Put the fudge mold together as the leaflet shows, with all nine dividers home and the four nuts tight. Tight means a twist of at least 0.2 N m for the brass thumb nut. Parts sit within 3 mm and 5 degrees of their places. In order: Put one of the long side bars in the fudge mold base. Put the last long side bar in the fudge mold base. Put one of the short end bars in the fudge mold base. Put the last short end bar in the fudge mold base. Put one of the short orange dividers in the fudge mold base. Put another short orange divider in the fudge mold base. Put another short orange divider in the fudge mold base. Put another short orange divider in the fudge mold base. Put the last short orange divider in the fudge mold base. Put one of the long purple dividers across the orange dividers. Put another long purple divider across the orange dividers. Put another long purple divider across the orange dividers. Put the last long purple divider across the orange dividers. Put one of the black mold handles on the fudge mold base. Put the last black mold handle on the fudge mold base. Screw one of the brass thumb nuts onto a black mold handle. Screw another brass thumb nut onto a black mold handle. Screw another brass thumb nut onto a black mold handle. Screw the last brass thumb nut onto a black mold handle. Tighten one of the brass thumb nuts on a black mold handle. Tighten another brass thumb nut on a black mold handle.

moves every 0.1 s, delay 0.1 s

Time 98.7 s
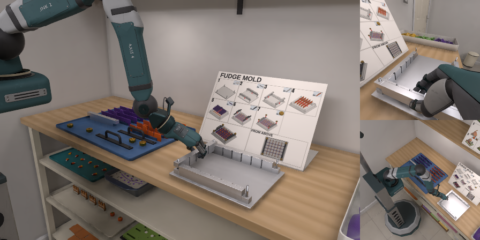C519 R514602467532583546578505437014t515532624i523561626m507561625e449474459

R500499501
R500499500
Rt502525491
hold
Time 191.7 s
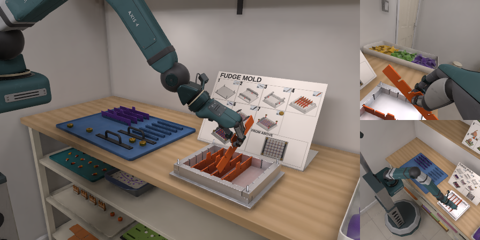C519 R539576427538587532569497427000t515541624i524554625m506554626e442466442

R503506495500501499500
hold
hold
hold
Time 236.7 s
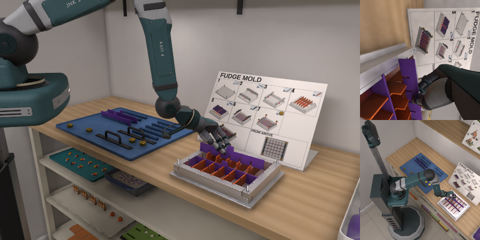C519 R535597458558573464557495582000t516542624i524554625m506555626e470471447

R502495492504506505500
R503498490504506506500
R502500493503505504500
hold
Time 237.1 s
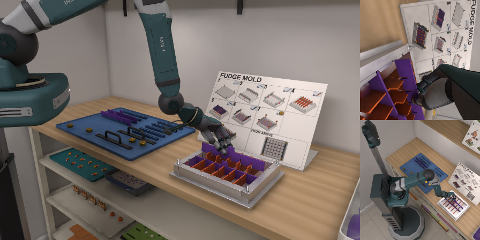C519 R535596455550579464564495577000t516542624i524555625m506555626e470469444

Rt500512495m499493496
hold
hold
R501499500498499501500
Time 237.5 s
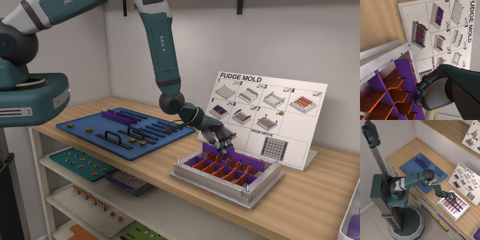C519 R535596455550579464564494577000t515542624i524554625m506555625e470469444

R501498501497498502500m500494498
R501498501497497502500
R500499501497497502500
R500499501
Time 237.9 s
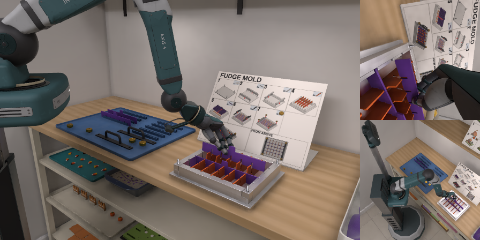C519 R536595455549579462562500579000t515542624i524554625m506555626e469468444

hold
R500500500500500500500
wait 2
R499503500
R499506500499499500500
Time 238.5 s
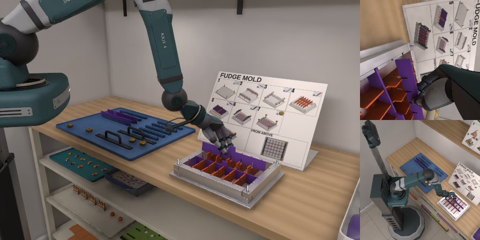C519 R536595455549578462561500579000t515542624i524554625m506555626e469468445

R499507501
R499506501
R500504500
hold
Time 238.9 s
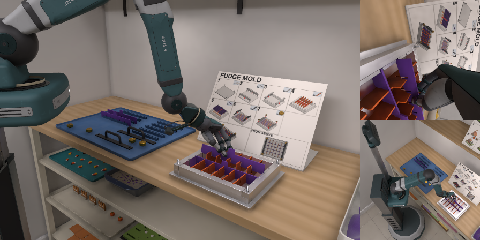C519 R535598456549578462560501580000t515542624i524554625m506555626e470470445

hold
hold
R499503500
R499506499
R499507499
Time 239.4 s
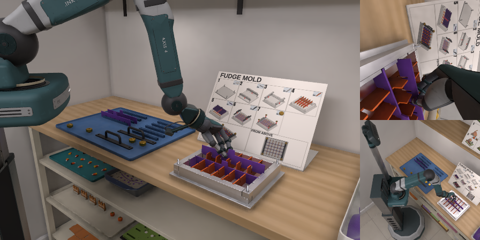C519 R535599455549578462560501580000t515542624i524555625m506555626e471471445

R499505500
hold
R499501500
hold
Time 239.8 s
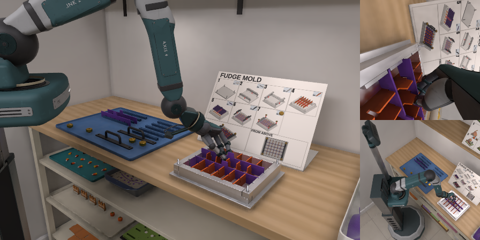C519 R535601455549578462560501580000t515542624i524555625m506555626e471472445

hold
Rt500509497i499494498m500495498
Rt500503499i500498499m500498499
Rt500499500i500501500m500501500
Rt500497500i500503500m500503500
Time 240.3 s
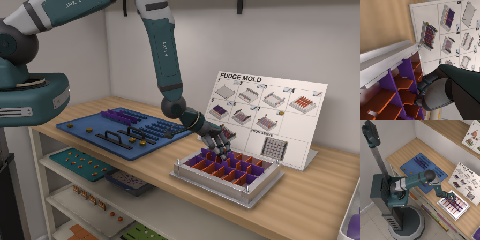C519 R535601455549578462560501580000t515540624i524555625m506555626e471472445

Rt500495500i500505500m500505500
hold
Ri500504500
Rt501498500
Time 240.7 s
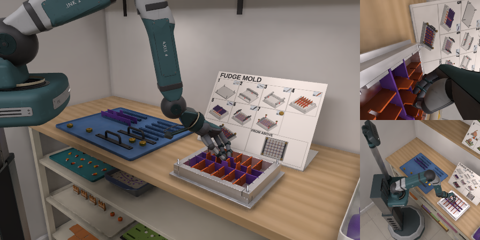C519 R535601455549578462560501580008t515536624i524559625m506560626e471472445

Rt501498500i500502500
Ri500502500
R501498500
R500494499
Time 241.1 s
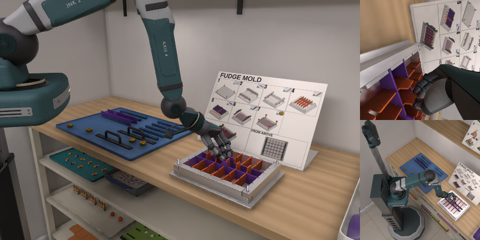C519 R535601455549578462560501580011t515535624i524562625m506560626e471472445

R500488499i500499500m500501500
R500480499i500498500m500500499
R500476499
R500483499
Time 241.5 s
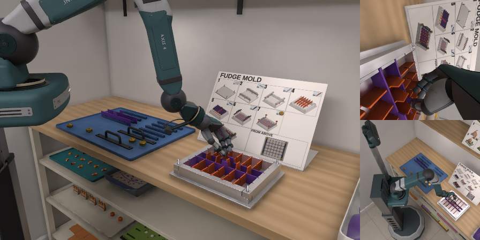C519 R535594455549578462560501580011t515535624i524560625m506560626e468466444

Ri500499500
hold
hold
R494495507502500501500
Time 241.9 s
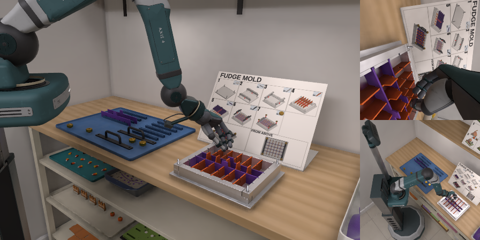C519 R535592455549578461561501580010t515535624i524560625m506560625e467465444

R487491515504500503500
R476491528506500505500
R468494538508499507500t500499500
R465498543509499508500
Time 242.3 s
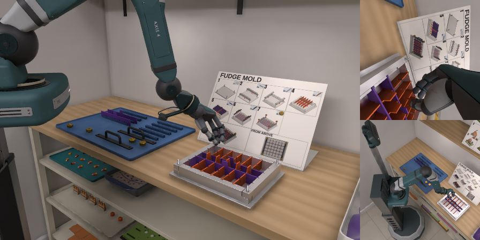C519 R526589466544584468560499580010t515534624i524560625m506560625e462459449

R465500544509499509500
R465500546508499510500
R465499547508499510500i500501500
R463500547507499510500
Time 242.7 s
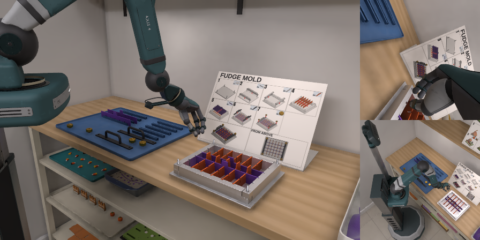C519 R511589484533592479560497580011t515534624i524560625m506560625e455456458

R461500546507499510500
R462501546506499510500
R462501545505499510500
R462501546505499510500
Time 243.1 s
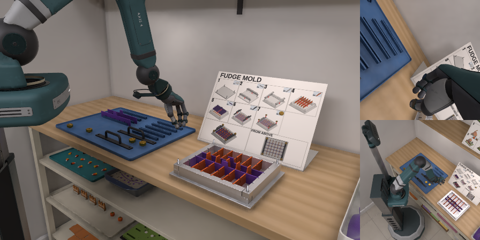C519 R495590503519597487559499581012t515534624i524560625m506560625e448455467

R462502547504499510500
R462502548504499511500
R461501548503500511500t500499500m500501500
R461501547502500510500
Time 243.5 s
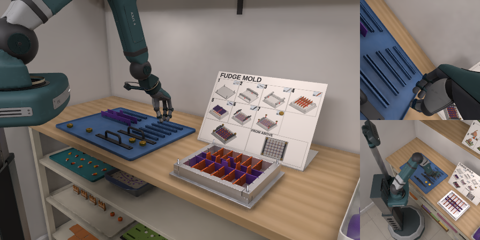C519 R479590522505600492558504581012t515534624i524560625m506560625e441455476

R463500546502501510500
R463500546501501510500
R463500546501501510500
R463500546500502509500
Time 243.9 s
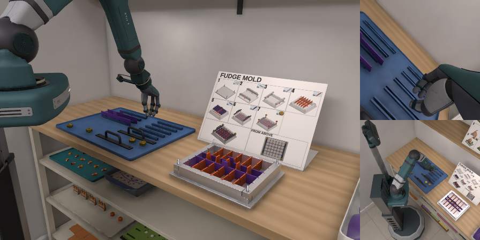C519 R464591541491599493558511581013t515533624i524560625m506561625e433457484

R462500545500502509500
R462500546499503509500
R463500546499503509500i500501500
R464499546499504508500
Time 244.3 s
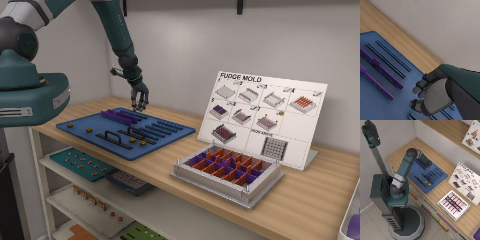C519 R448591560478597492559520578013t515533624i524561625m506561625e425462492

R465499544498504507500
R467500541498504507500
R471503536498504506500
R480506525499503504500
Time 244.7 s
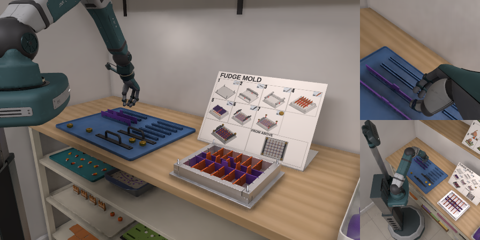C519 R435591577468594490561529574013t515533624i524561625m506561625e419470500

R488508513
R495505505
R498502501
hold
